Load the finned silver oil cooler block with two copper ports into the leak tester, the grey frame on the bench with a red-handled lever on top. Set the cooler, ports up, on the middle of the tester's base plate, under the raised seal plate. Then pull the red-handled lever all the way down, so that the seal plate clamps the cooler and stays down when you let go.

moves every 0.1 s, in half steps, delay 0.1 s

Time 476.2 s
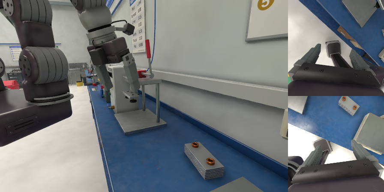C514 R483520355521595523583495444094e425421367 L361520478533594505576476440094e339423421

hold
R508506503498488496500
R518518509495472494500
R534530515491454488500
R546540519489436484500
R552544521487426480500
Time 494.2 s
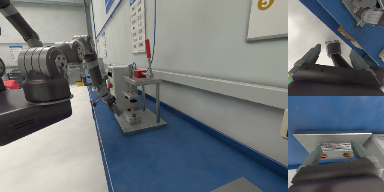C514 R449589493535590525439502579094e427480444 L360520478533594504576476440094e339423421

R489470477490448507500
R489470477490446507500
R489470477492448507500
R491474478494458505500
R494478481495470504500
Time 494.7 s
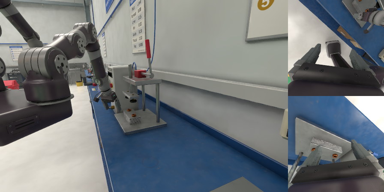C514 R446581488514594530408502538094e433466438 L361520479533594505576476440094e339423421

R496482485498474503500
R498482486498476503500
R504476485499482502500e512478487 Le500500503
R511468488504492501500e512476477
R513462482510496500500e508474466 Le500510493
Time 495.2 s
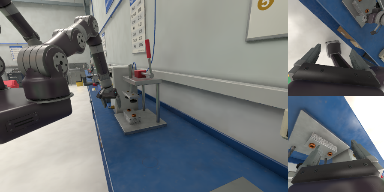C514 R447575485507595532402500521094e436460434 L361520479533594504576476440094e339423421

R515458484511498498500e511466476
R513468482510500497500e503486455 Le501498506
R516464485512500497500e500490443 Le500500503
R523452482516504495500e507462473
R532438481522508494500e488506379 Le501494506
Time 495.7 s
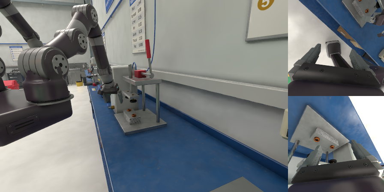C514 R450565482508591541402499520094e438452428 L361520479533594505576476440094e339423421

R536434479524508495500e509454457
R537430477525510493500e509456452
R541420475528512493500e506454445
R537426477525510493500e505460449
R529446484519508494500e502474464
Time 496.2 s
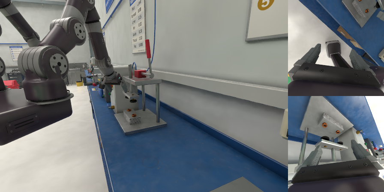C514 R461544475519576562405500530094e441437412 L361520478533594505576476440094e339422422

R524460488514508495500e500482473
R520464487511506496500e499484474
R518462489512506494500e499484474
R518462486512506494500e499486474
R529444481518508493500e467528386
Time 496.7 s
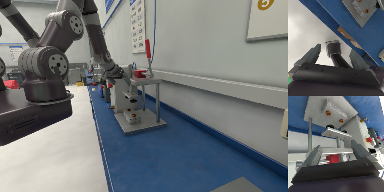C514 R466534472526568569406500535094e440433406 L361520479533594504576476440094e339423421

R545416473527512490500e496470445
R567384463540516483500e496466425
R569392464537512480500e455536362 Le500500500
R571400475534508481500e466536392 Le500498500
R587394470539508474500e481530418 Le499498502
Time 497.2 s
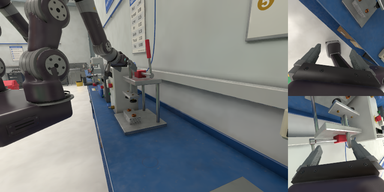C514 R478513467538548579410501543094e438427391 L361520478533594505576476440094e339423421

R599388464544508471500e503512450 Le499500502
R583400472535506476500e517494488
R568420483527506480500e517494498
R551440488522506484500e514500498
R529464491514504491500e510502500
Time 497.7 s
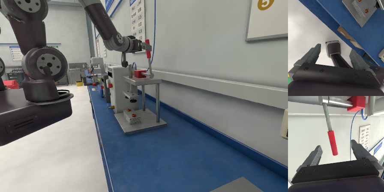C514 R500487461549510586413506549094e439428380 L361520478533594505576476440094e339422422

R509484494e504500501
Re502500501
R498500496
R500500497500500500489
R506502509
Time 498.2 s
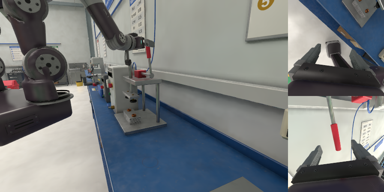C514 R503483460550505586414506550083e440429380 L361520478533594505576476440094e339422421

R513502527500500500479
R523504547
R531504563500500500489
R530504560
R523502547
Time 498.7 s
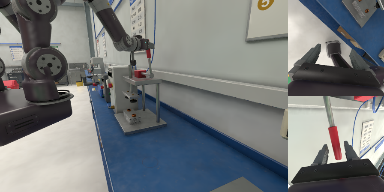C514 R509484472550505586414506550051e445432387 L361520478533594505576476440094e339422421

R511502526
hold
R498496496
R500496497500500500460
R500498500500500500460
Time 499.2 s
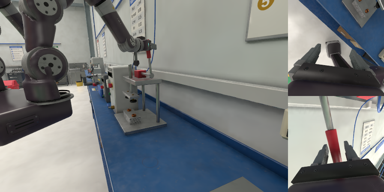C514 R511485477550505586414506550051e449434391 L361520478533594505576476440094e339422421

R498500499500500500460
R498500499500500500472
R495500496
R482502491498498493500
R465504484495498484500
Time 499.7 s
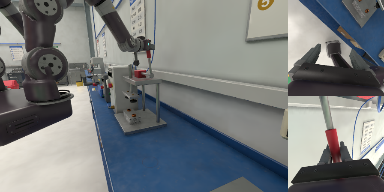C514 R511485477550504586414507550028e448434391 L362520479533594504576476440094e339422421

R442512474491498471500
R427522468488496466500
R424530468485496464500
R431536472484496461500
R441540476486498462500
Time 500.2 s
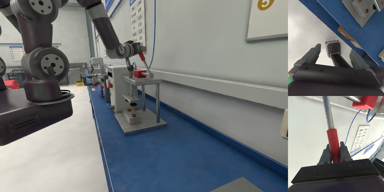C514 R497489471549496587418532548028e444434390 L361520478533594505576476440094e339422421

R446544479483500462500
R452548481483502462500
R455552484484504461500e509532539
R461552489483504460500e511538543
R467552491484504461500e512538544
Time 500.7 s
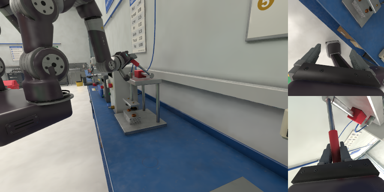C514 R484501465546488588436565542028e446442398 L361520478533594505576476440094e339423421

R472552494484504461500
R475552497484508461500
R478552499483508460500
R483550502484508461500
R484552505485504464500
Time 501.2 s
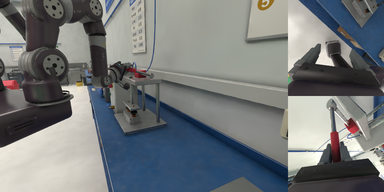C514 R479512462545481587465586537028e450456408 L361520478533594505576476440094e339423421

R487552508482504467500e506550519 Le502500501
R490550510482504467500e501544508 Le502500501
R492546511481506468500e499540504 Le500500500
R493540512483506475500e498532503 Le498500499
R494534515486504482500e496524505
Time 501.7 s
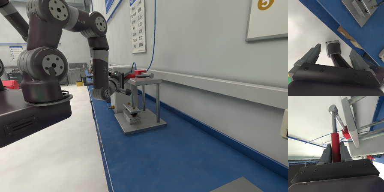C514 R478522461543477587491595529028e452467411 L361519477533594505576476440094e339423421

R494524515488502489500e497516508
Re496508505
hold
hold
R496508512498500503540
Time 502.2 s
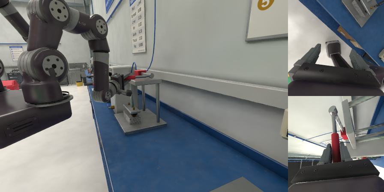C514 R478523461543478588495596527028e452468411 L361520477533594505576476440094e339423421

R498504506500498510540e494496488 Le500498497
R500504490501500508540e497500478
R505506464500500503533e505504466 Le500496500
R513514432497500500500e518508449 Le500494503
R522520409493500502500e535506436 L500496490
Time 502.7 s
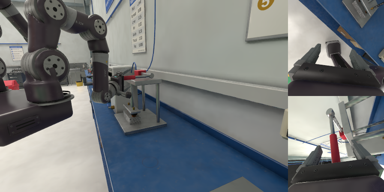C514 R478525458543480588489596527094e452469406 L361520479533594504576476440094e339423421

R527524403485500506500
R529522407481500508500
R523516425482500507500
R515510446488500506500
R506504472493500502500 L498500499
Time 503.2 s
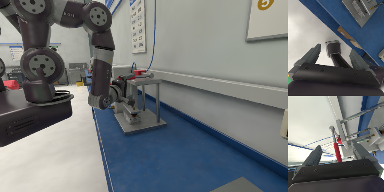C514 R484531433544496590483598513094e463466382 L361520478533594505576476440094e339423421

R502500491
hold
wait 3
R498500499
hold
hold
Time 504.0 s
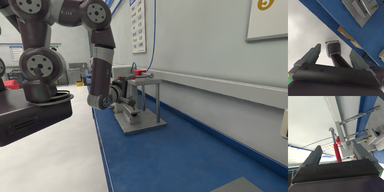C514 R484531432544497590483598512094e463465381 L361520478533594505576476440094e339423421

hold
hold
hold
hold
hold
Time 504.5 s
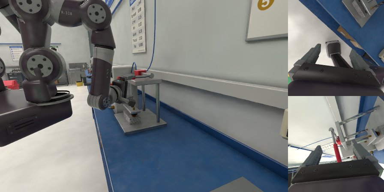C514 R484531432544497590483598512094e463465381 L361520478533594505576476440094e339423421

hold
hold
hold
hold
hold
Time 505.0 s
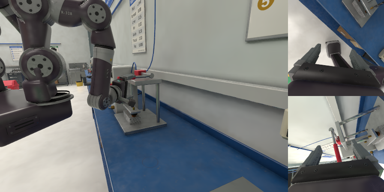C514 R484531432544497590483598512094e463465381 L361520478533594505576476440094e339423421

done
